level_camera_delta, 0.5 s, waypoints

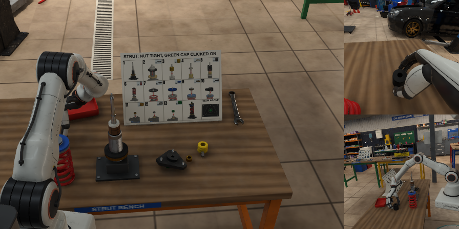R -449 1119 1231, -22 89 -40, -88 0 48, 69, tips 21 21 177, 34 111 178, 9 111 178, -14 58 93, -31 56 85. Base. Camera 1861, 1 63 78, 100 -2 0

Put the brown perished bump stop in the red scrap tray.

R505356497500501500499t500502500i500499500m500499500r500499501l501500500 B500500500
